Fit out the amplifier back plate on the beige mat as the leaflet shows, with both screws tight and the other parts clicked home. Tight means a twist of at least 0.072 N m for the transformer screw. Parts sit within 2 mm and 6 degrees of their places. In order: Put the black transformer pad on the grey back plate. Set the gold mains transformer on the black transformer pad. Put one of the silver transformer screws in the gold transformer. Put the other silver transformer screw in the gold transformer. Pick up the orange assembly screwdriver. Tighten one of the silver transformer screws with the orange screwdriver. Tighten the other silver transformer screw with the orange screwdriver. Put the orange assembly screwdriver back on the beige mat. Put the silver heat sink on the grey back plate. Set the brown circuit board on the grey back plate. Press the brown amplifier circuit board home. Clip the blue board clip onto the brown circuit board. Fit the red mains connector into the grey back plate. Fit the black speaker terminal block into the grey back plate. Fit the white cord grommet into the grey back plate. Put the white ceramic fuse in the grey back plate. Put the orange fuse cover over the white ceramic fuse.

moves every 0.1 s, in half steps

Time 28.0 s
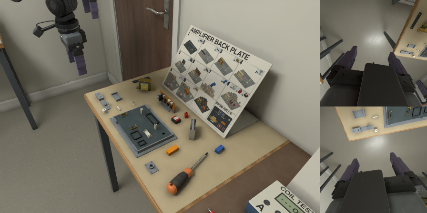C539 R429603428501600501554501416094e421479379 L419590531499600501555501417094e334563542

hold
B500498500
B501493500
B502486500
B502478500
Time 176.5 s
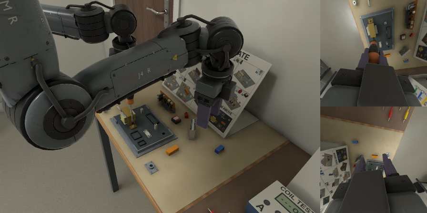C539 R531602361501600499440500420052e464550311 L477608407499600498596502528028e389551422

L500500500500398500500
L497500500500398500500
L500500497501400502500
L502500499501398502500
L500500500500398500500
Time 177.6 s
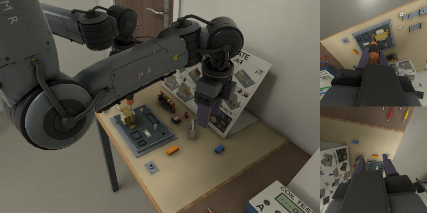C539 R531602361501600499440500420052e464550311 L476608407501600498494502600028e397550424

L500504500
L500510500
L500512497
L499512498
L498512501498504501500
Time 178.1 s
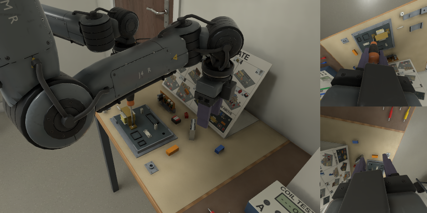C539 R531602361501600499440500420052e464550311 L476609407501600498495502600028e397550421

L498512501498508501500
L495510497502520499500
L495506497502536499500
L497506500500558500500
L496506501500578500500
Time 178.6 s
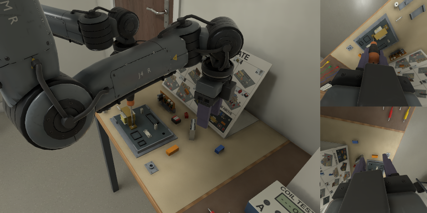C539 R531602361501600499440500420052e464550311 L477609407500600498531502595028e396551421

L496506501500586500500
L497506503500588500500
L500506503501588502500
L500506500503588500500
L497508503502588499500
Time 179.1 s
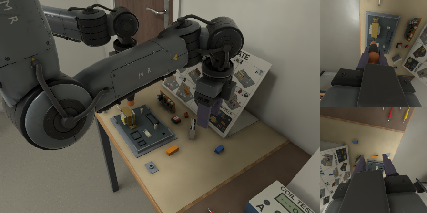C539 R531602361501600499440500420052e464550311 L477609407499600497591502541028e391551421

L498508501502588499500
L500508503502588499500
L500506503502590499500
L500506500503588497500
L500506500503588497500
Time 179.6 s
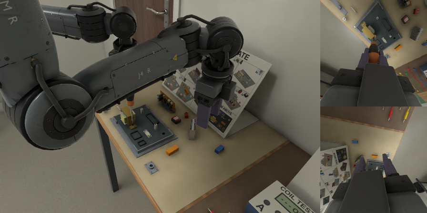C539 R531602361501600499440500420052e464550311 L477609406497600499591502459028e388551420

L501508504500588497500
L503508503500588497500
L500506500502590496500
L502506499502590496500
L503506500500588497500
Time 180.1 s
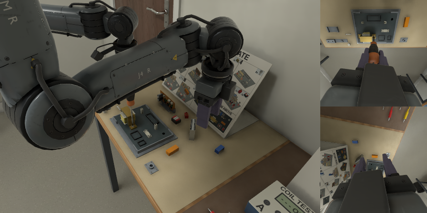C539 R531602361501600499440500420052e464550311 L476609406498600501538501408028e387551419

L503506500500588497500
L502506499500588497500
L502506499500588497500
L500506497500588497500
L500506500497588497500
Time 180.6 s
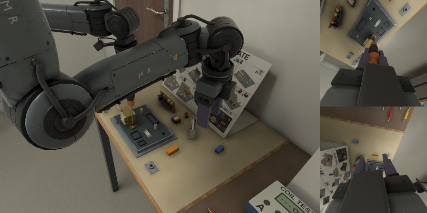C539 R531602361501600499440500420052e464550311 L476609406499600502449501414028e388551417

L500508500497588497500
L500508497500588497500
L499506496500590497500
L500506497499588498500
L500506497499588498500
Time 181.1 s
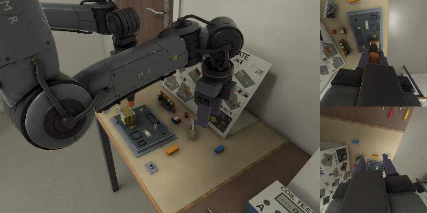C539 R531602361501600499440500420052e464550311 L475609406500600501404501472028e392551416

L500506497499582498500
L497506500497552497500
hold
hold
hold
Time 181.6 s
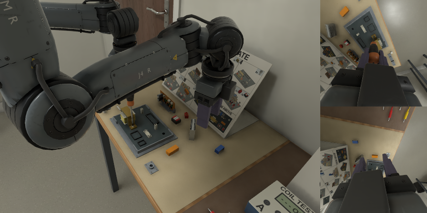C539 R531602361501600499440500420052e464550311 L475609407501600501401501511028e393551415

L502500496500492500500
L497494497499486498500
L500490500497484500500
L500490500497476500500
L501494502500446500500
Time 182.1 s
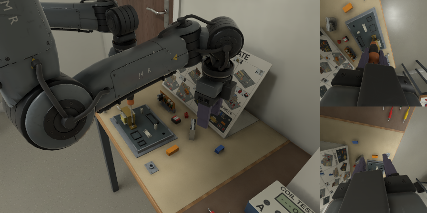C539 R531602361501600499440500420052e464550311 L475608406502600500400502491028e392551413

L501498502501414502500
L503500500501400502500
L501500502500398500500
L500500500500400500500
L498500501500398500500
